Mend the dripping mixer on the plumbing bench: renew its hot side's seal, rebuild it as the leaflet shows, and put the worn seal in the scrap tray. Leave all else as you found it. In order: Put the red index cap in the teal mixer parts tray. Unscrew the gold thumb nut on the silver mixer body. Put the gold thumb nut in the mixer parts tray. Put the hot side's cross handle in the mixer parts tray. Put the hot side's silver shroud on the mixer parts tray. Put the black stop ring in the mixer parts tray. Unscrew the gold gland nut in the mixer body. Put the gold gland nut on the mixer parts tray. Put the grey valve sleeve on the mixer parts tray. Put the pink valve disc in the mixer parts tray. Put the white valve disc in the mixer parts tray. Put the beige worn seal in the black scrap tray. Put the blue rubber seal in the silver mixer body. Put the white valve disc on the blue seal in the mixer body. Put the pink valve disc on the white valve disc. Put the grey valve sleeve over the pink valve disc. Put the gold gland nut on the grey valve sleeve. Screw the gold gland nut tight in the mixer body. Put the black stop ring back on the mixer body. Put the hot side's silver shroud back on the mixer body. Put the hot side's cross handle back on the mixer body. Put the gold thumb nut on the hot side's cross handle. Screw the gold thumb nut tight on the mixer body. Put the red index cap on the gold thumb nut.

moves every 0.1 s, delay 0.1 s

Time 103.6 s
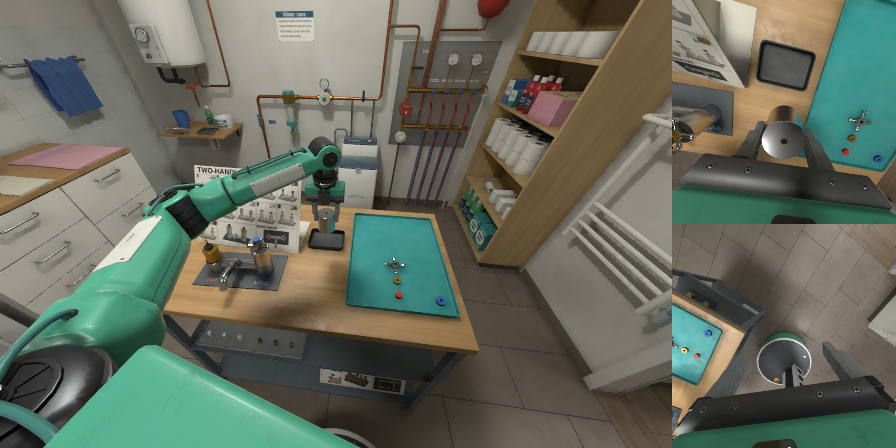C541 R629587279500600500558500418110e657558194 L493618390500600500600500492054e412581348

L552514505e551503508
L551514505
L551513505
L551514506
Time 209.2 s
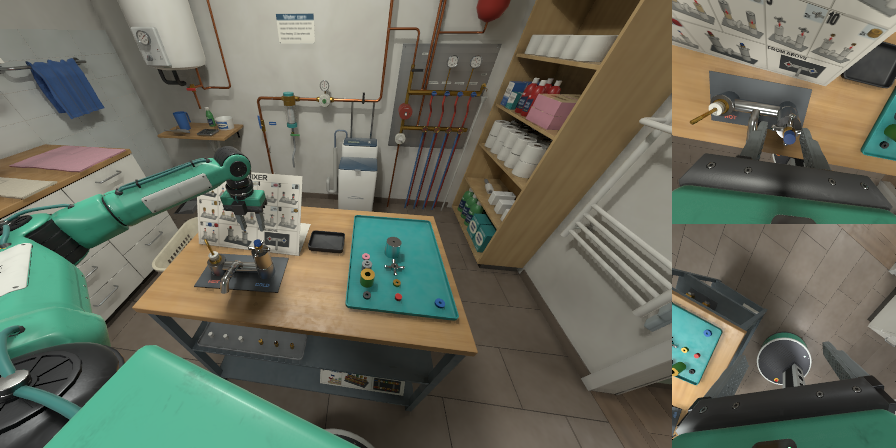C541 R629590279500600500558500418110e657559193 L431620381500600500600500492048e366575318

L446499493
L447499494
L451499494
L457500494
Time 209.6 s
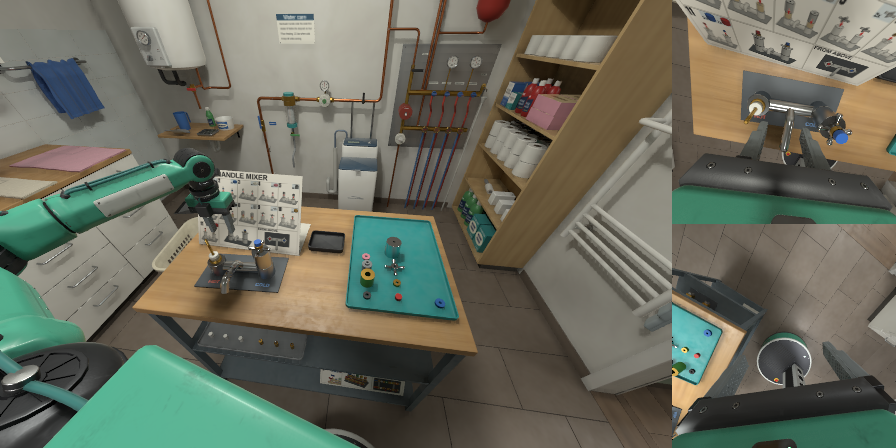C541 R629590279500600500558500418110e658559193 L408620379500600500600500492048e355569304

L467505496
L477511497
L488516498
L495519498
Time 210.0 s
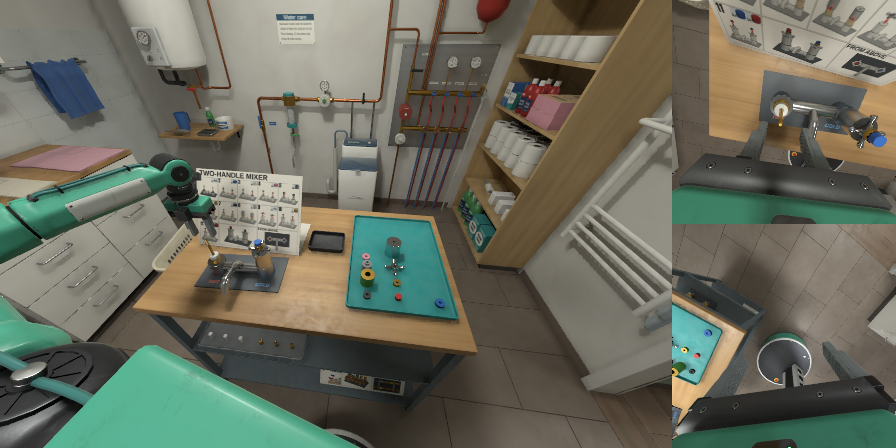C541 R629590279500600500558500418110e658559194 L395623378500600500600500492048e351565296

L499520498
L500519498
L500519499
L500519499
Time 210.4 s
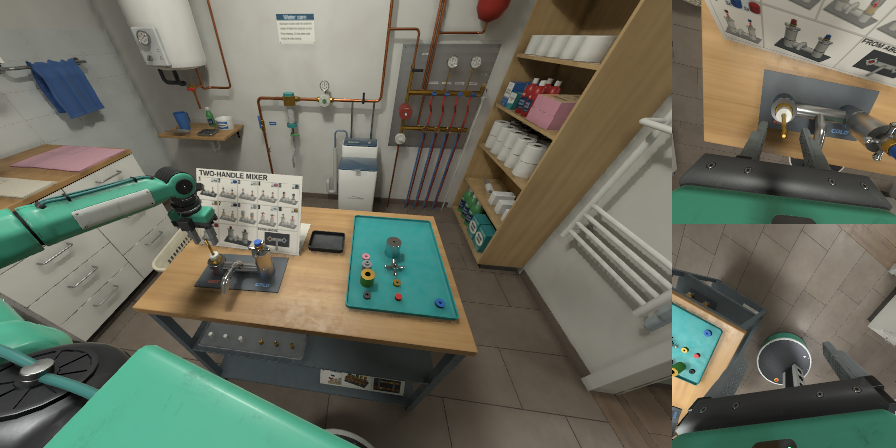C541 R629590279500600500558500418110e658559194 L394632377500600500600500492048e351565296

L500519499
L500519499
L500519499
L500517498
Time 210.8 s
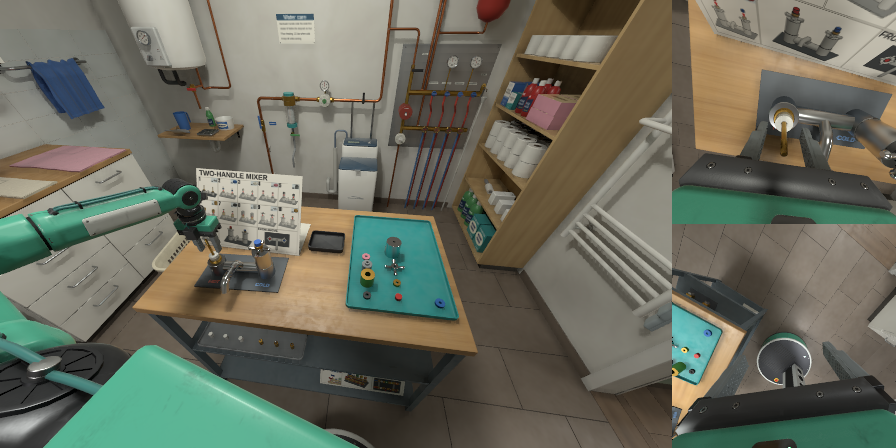C541 R629590279500600500558500418110e658559194 L395641377500600500600500492048e351567297

L500512499
L500507499
L500504499
L500503499
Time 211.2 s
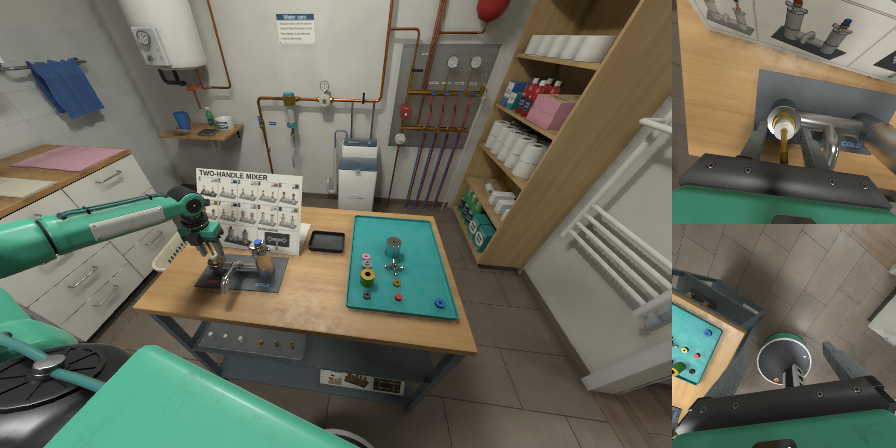C541 R629590279500600500558500418110e658559194 L394646377500600500600500492048e352568298

hold
hold
L500499499500500500494
hold
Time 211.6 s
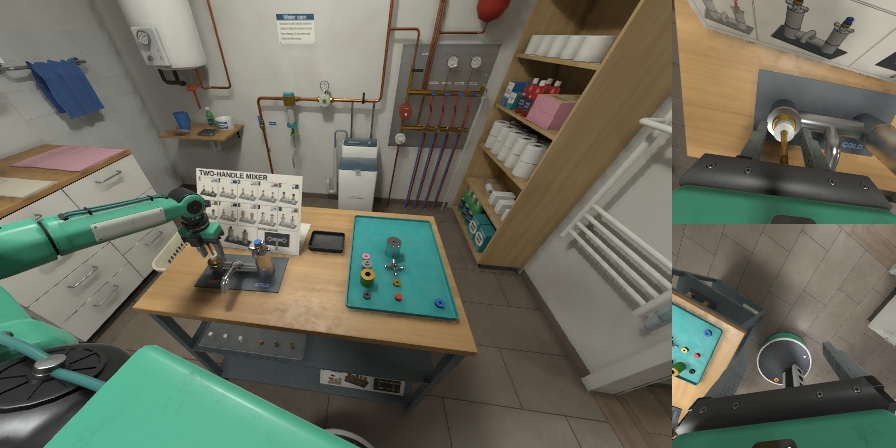C541 R629590279500600500558500418110e658559194 L394647377500600500600500492048e352568298

L500499499500500500494
hold
L500499499501500500494
hold
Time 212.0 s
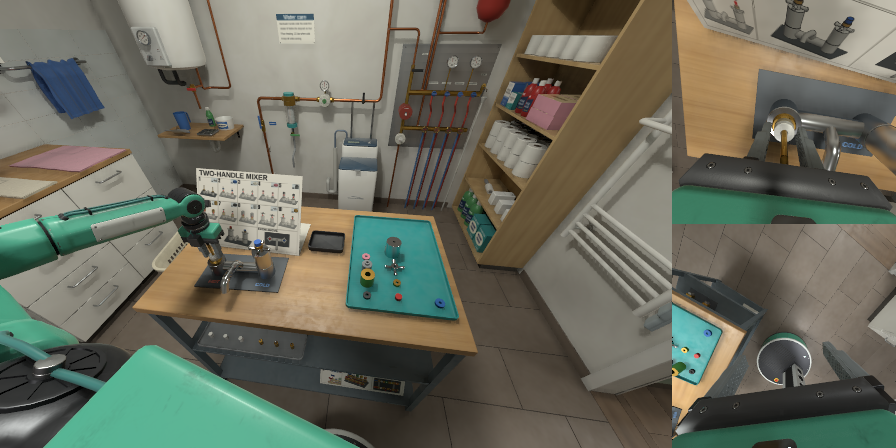C541 R629590279500600500558500418110e658559194 L394647377500600500600500492030e352568298

L500499499500500500494
hold
hold
hold
L500499499500500500494
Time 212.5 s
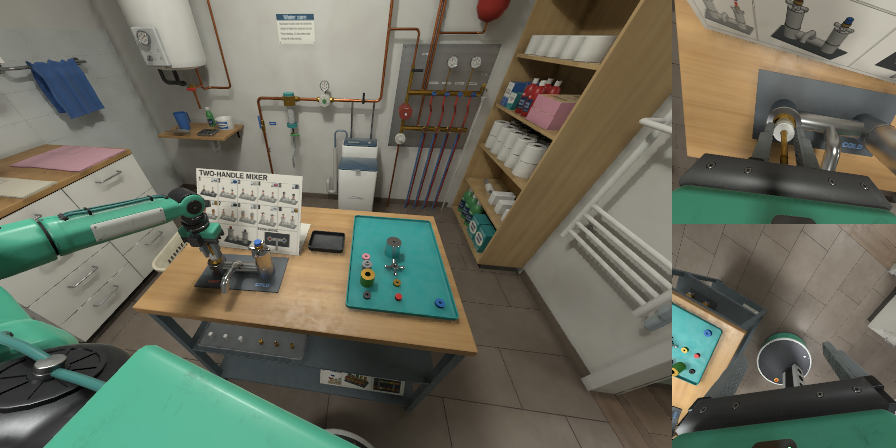C541 R629590279500600500558500418110e658559194 L394647377500600500600500492029e352568298

hold
L501499498
hold
L501499499
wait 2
L501498499
L501495499
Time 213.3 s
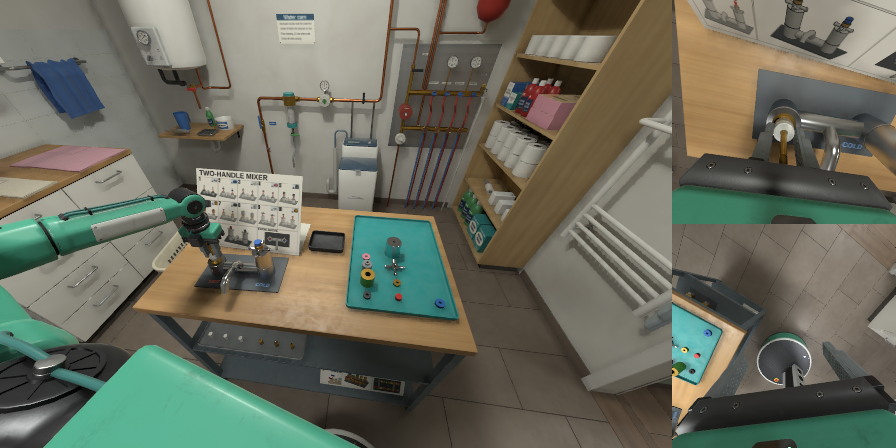C541 R629590279500600500558500418110e658559194 L395647377500600500600500493029e352568298

L501491499
L501489499
L501488498
L501487499
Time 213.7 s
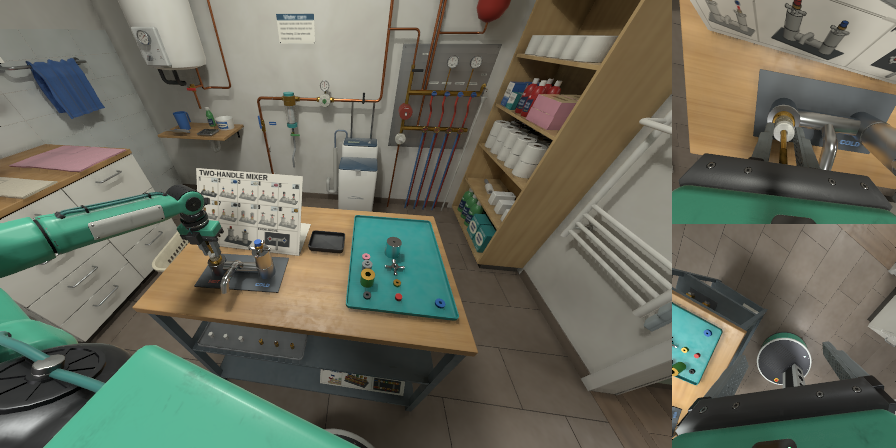C541 R629590279500600500558500418110e658559194 L395644377500600500600500493029e352568297

L501487499
L500487498
L500487498
L500487499
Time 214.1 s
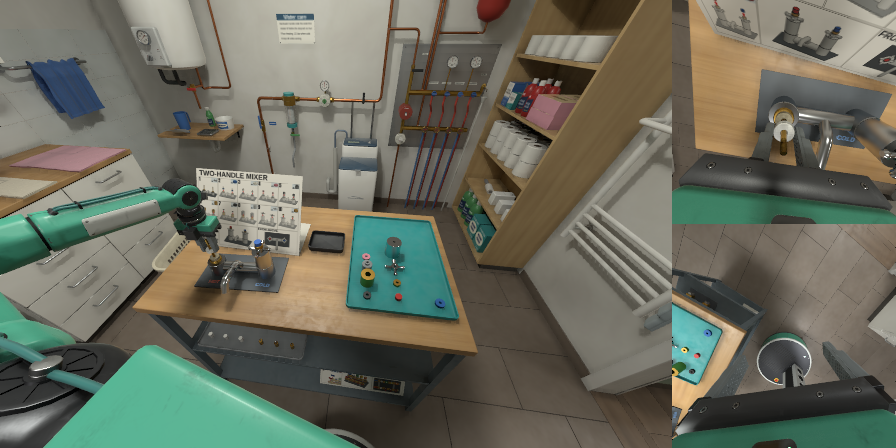C541 R629590279500600500558500418110e658559194 L395639377500600500600500492029e351567297

L500487499
L500487499
L500487499
L500488499
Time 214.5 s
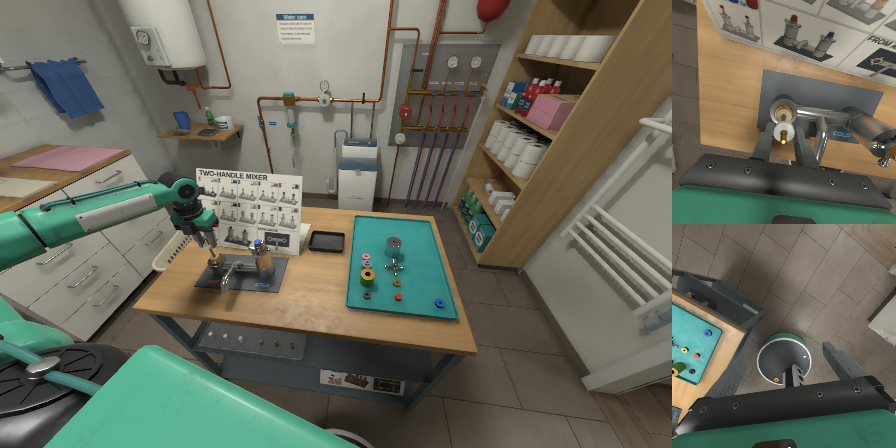C541 R629590279500600500558500418110e658559194 L395634377500600500600500492029e351566296

L500488499
L500487499
L500487499
L500488499
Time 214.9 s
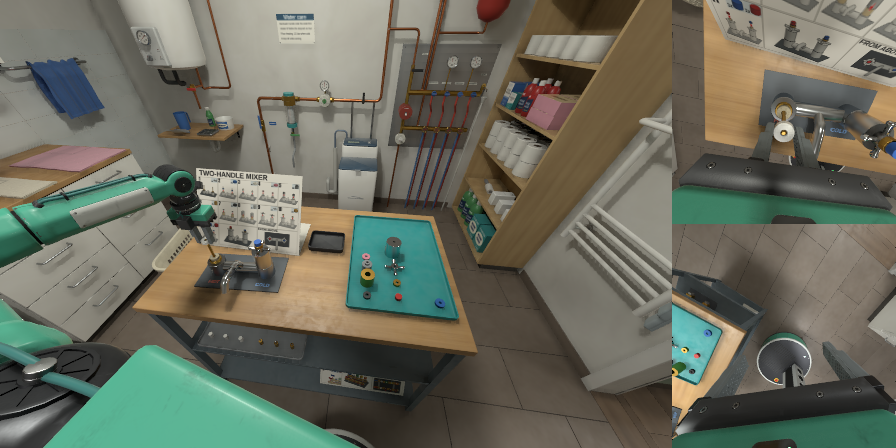C541 R629590279500600500558500418110e658559194 L395629377500600500600500492029e350565295

L500487499
L501484499
L503481499
L508483500
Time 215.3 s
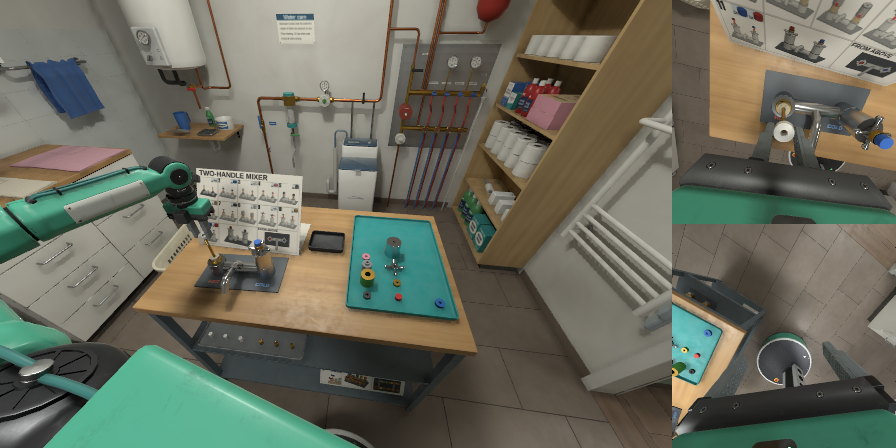C541 R629590279500600500558500418110e658559194 L395623377500600500600500493029e350564295

L516487502
L527492505e509507519
L536497507
L544499509
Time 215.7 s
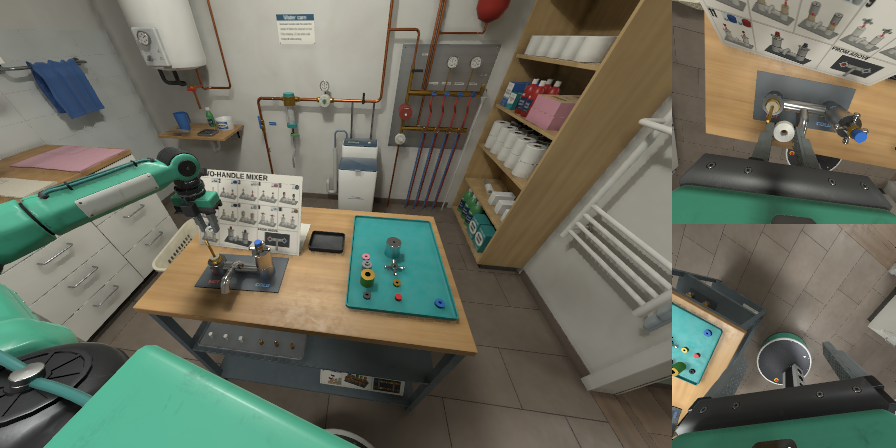C541 R629590279500600500558500418110e658559194 L404619379500600500600500493029e352567299

L549500509
L553499509
L553500510e529514536
L553500510
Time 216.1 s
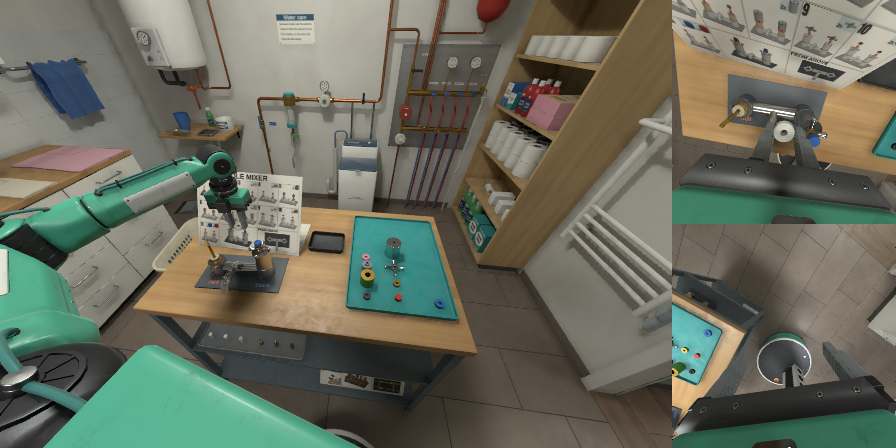C541 R629590279500600500558500418110e657559193 L425619383500600500600500492029e361574313

L554500510
L554502509
L553504509
L553507509
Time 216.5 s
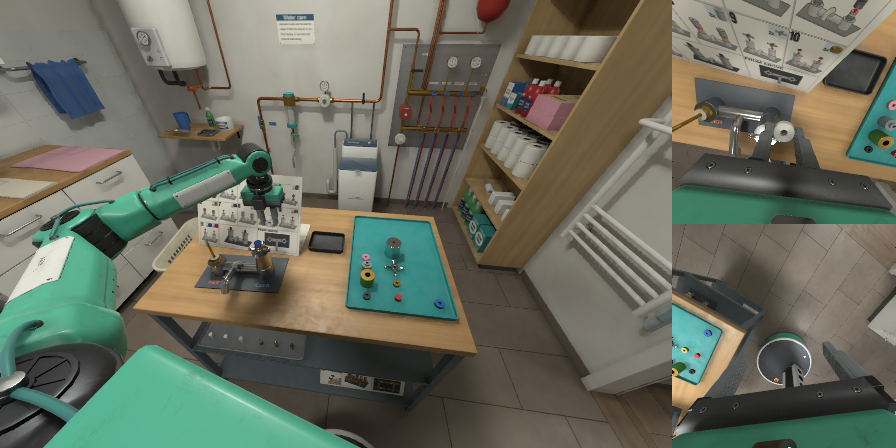C541 R629590279500600500558500418110e657559193 L448620388500600500600500493029e375579327

L553509509e541509527
L551512509
L549515509
L549517509
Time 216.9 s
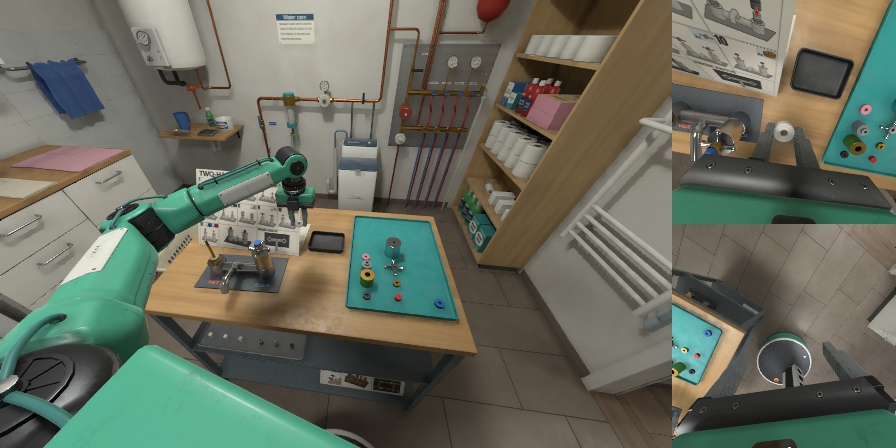C541 R629590279500600500558500418110e657559193 L470625392500600500600500493029e392583339

L549518510
L549518510
L549518509
L549518509e548505511
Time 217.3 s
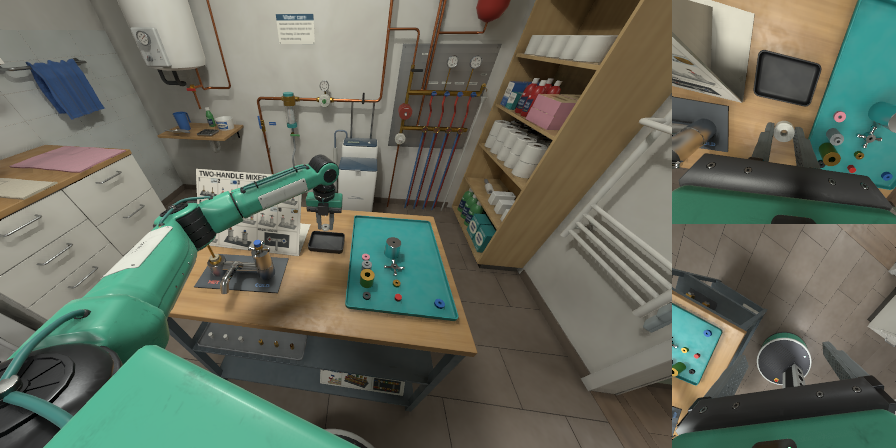C541 R629590279500600500558500418110e657559193 L492633397500600499600500493029e411588346

L548518509
L549518510
L548518510
L543522509
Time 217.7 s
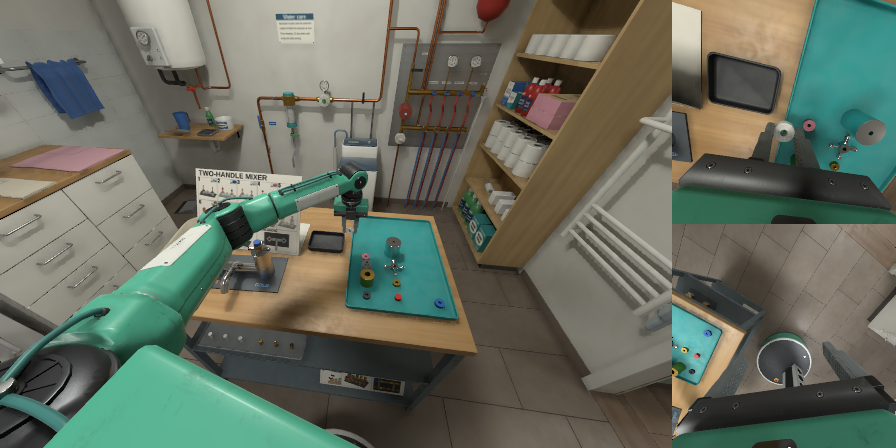C541 R629590279500600500558500418110e657559193 L513641401500600499600500492029e433590350

L536526507
L524530505
L512532503
L503529501
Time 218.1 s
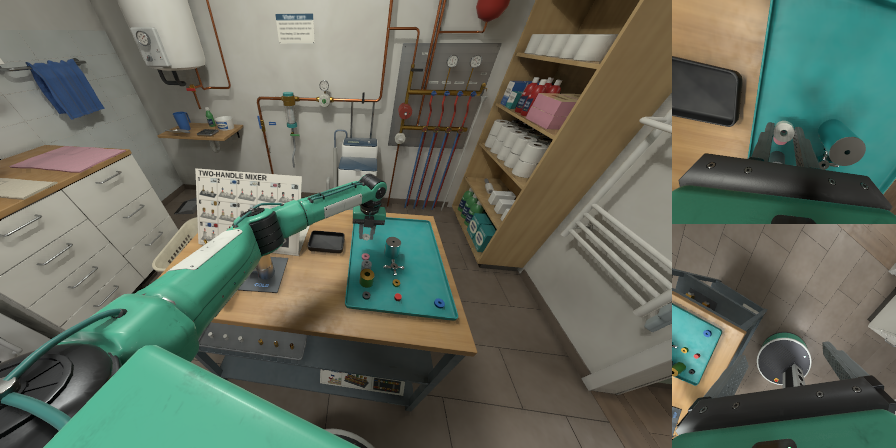C541 R629590279500600500558500418110e656559193 L527653404499600500600501492029e451593349

L500523500
L499515499
L498510499e504501499
L498505499
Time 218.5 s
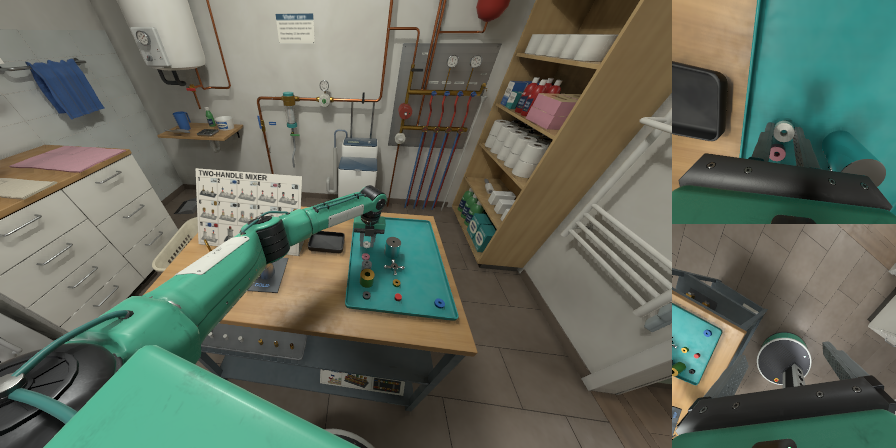C541 R629590279500600500558500418110e657559193 L528662404500600500600500492029e455598347

L498503500
L498503499
L498503499
L499503499
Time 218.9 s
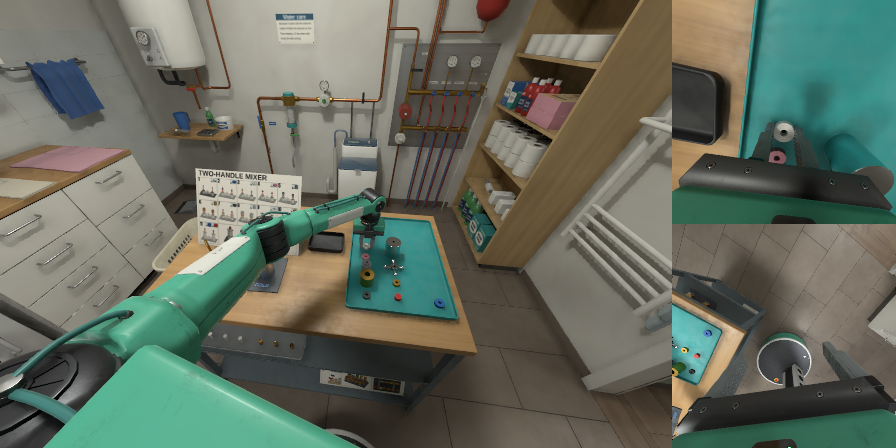C541 R629590279500600500558500418110e657559193 L527664404500600500600500492029e455598347

L499502499
hold
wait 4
L498499499
hold
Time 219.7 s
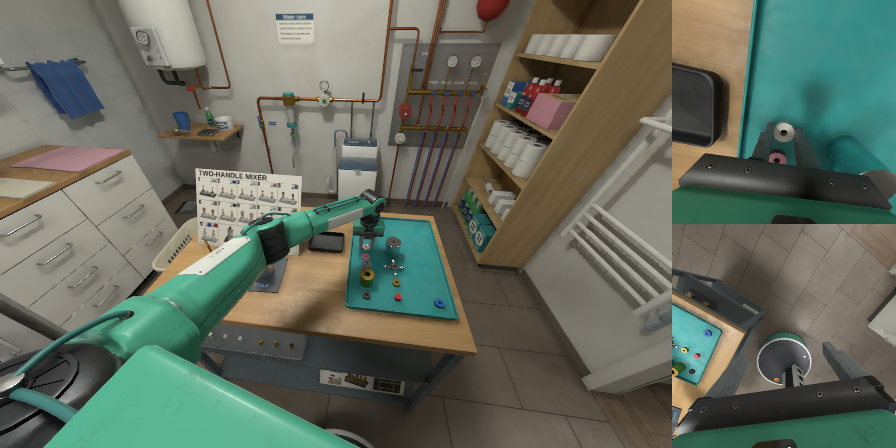C541 R629590279500600500558500418110e657559193 L527665404500600500600500492029e455598346

hold
L498499500
hold
L499499499500500500519
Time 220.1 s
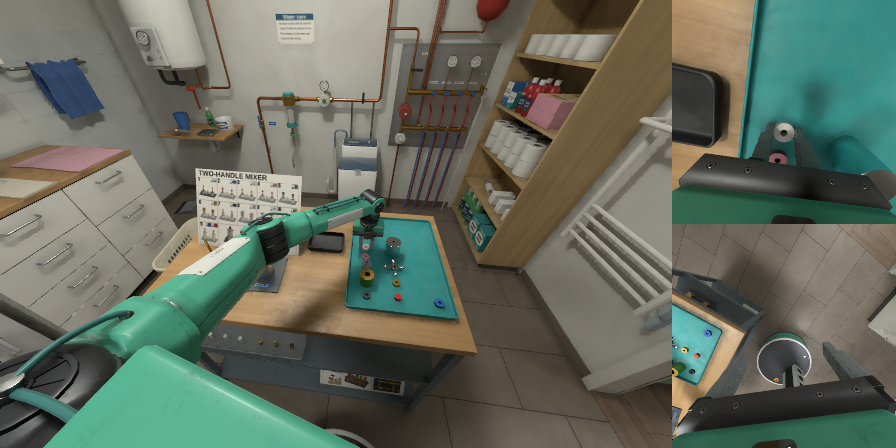C541 R629590279500600500558500418110e657559193 L527666405500600500600500492029e455599346

hold
hold
hold
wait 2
L498495499
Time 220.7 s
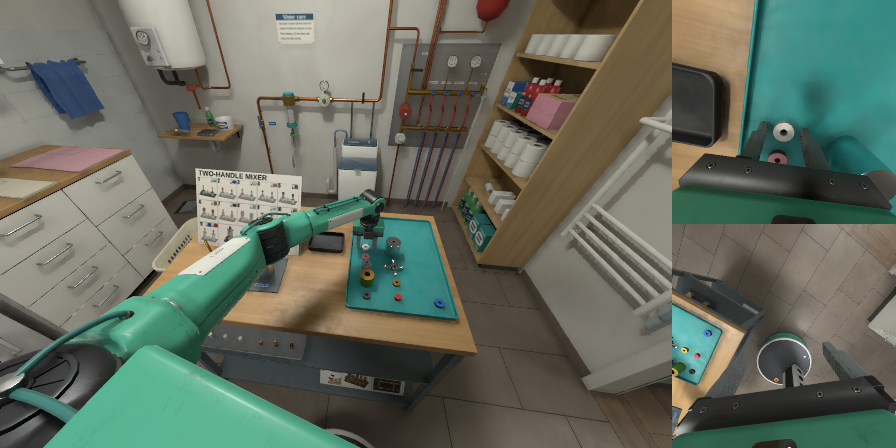C541 R629590279500600500558500418110e657559193 L527666404500600500600500492048e455598346

L498489499
L498480500
L498471499
L496464498
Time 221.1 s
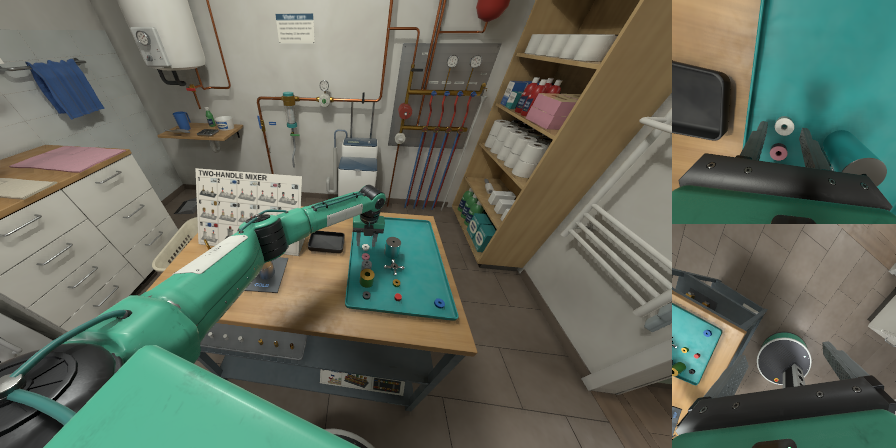C541 R629590279500600500558500418110e657559193 L527660405500600500600500493048e454597347

L491461497
L481463496
L471467494e469488505
L459474492
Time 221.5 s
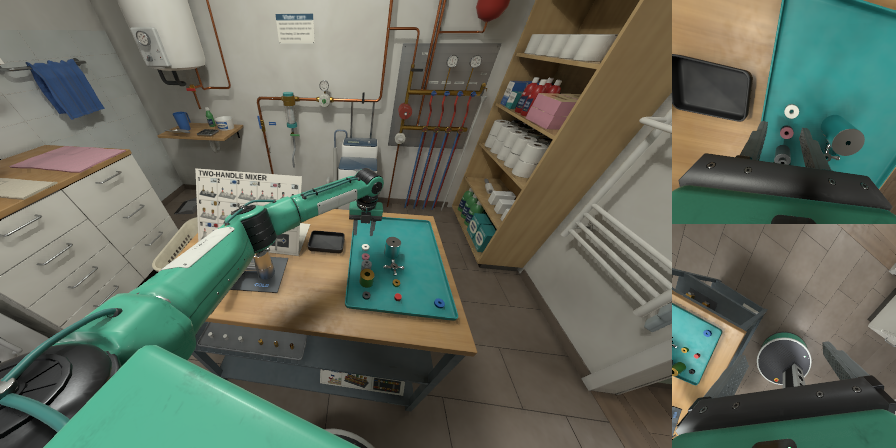C541 R629590279500600500558500418110e657559193 L522644403500600500600500492048e446592350

L452479490
L448483489
L447483488
L447484488e451493491
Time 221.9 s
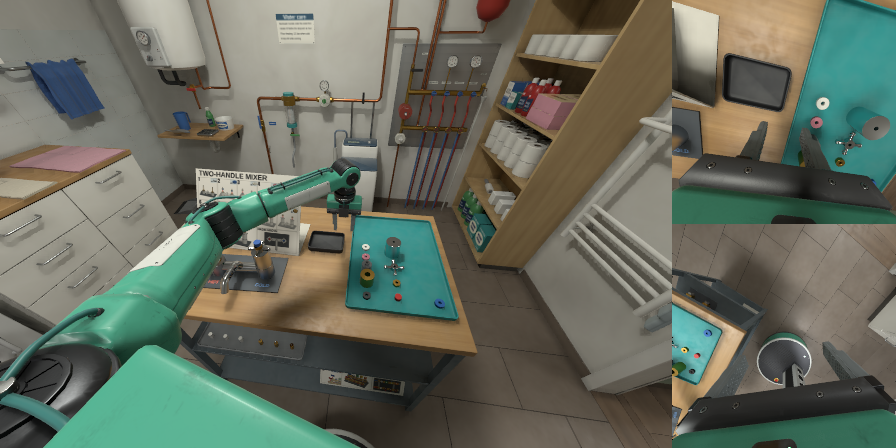C541 R629590279500600500558500418110e657559193 L502635399500600501600500493048e426590349

L448484489
L448483489
L447483489
L446483489
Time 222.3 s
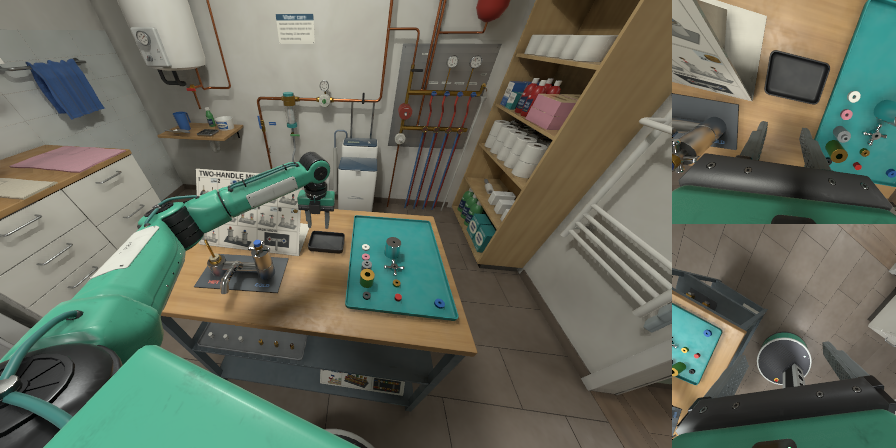C541 R629590279500600500558500418110e657559193 L480628394500600501600500492048e405587344

L446484489
L446486489
L447488488e460487476
L446492488
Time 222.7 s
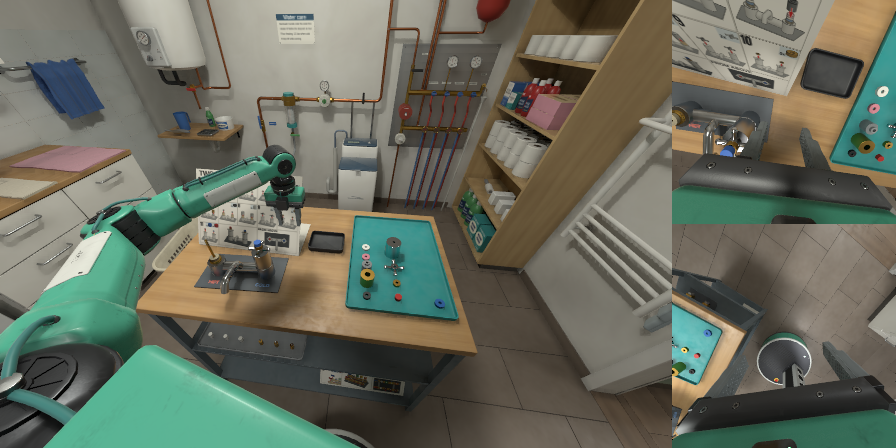C541 R629590279500600500558500418110e657559193 L457622390500600500600500492048e387583335

L446494488
L446496488
L446497489
L446499489
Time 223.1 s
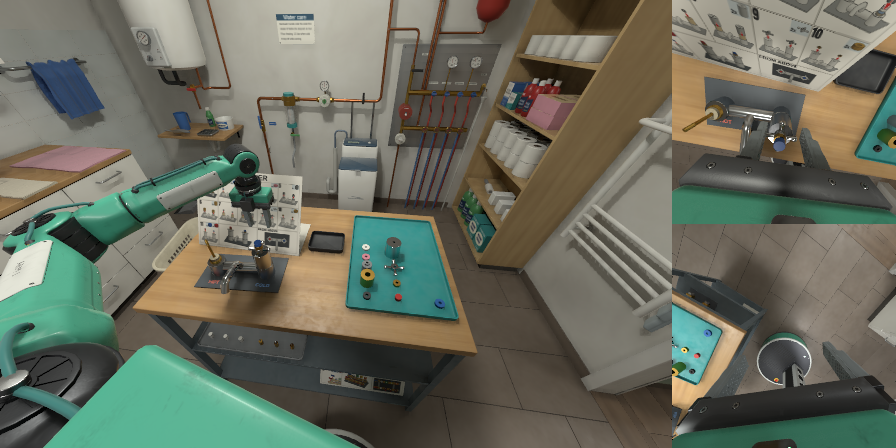C541 R629590279500600500558500418110e657559193 L435620385500600500600500492048e370577323

L447499489
L447499488
L448499488
L452499489
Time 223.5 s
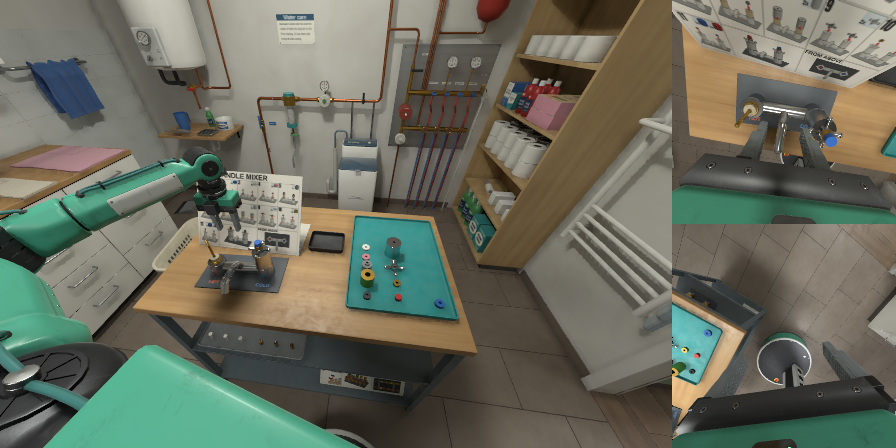C541 R629590279500600500558500418110e657559193 L412620381500600500600500492048e358571308

L459501491
L470507493
L480514495
L490519497
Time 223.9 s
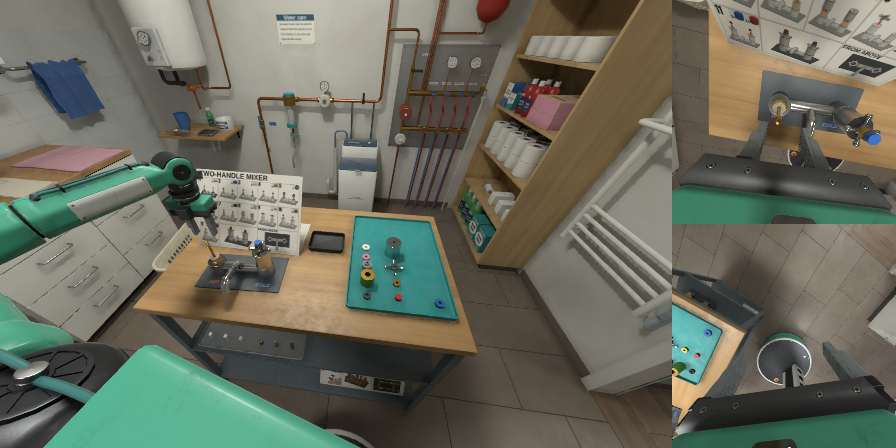C541 R629590279500600500558500418110e658559194 L396622378500600500600500492048e351565297

L496520498
L499520499
L500520499
L501520499
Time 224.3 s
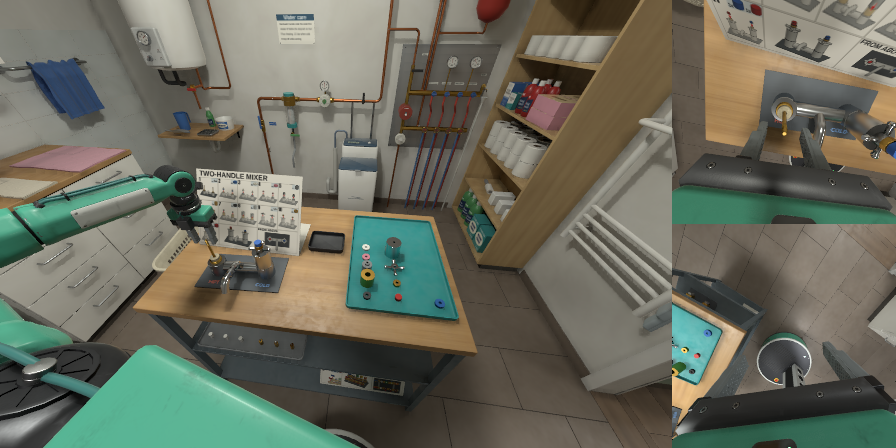C541 R629590279500600500558500418110e658559194 L394631377500600500600500492048e351565296

L500519499
L500519499
L500519499
L500519499
